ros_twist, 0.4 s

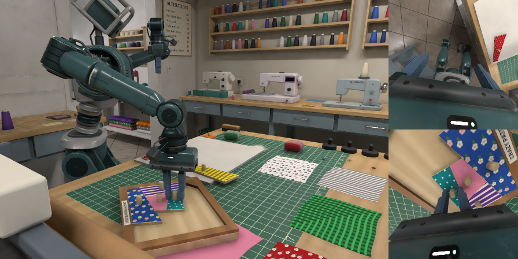R 269 -642 881, 1 0 -100, -92 39 -1, 23. L 279 74 1170, 0 0 -100, 0 -100 0, 110. Base. Camera 202 -1263 1201, 18 95 -24, 98 -19 -1

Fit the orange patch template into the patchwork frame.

right_twist: {linear: {x: 0.001, y: -0.001, z: 0.018}, angular: {x: 0.00, y: 0.00, z: 0.00}}
right_gripper: {position: 0.028}
left_twist: {linear: {x: 0.000, y: 0.000, z: 0.000}, angular: {x: 0.00, y: 0.00, z: 0.00}}
left_gripper: {position: 0.110}
cmd_vel: {linear: {x: 0.000, y: 0.000}, angular: {z: 0.000}}
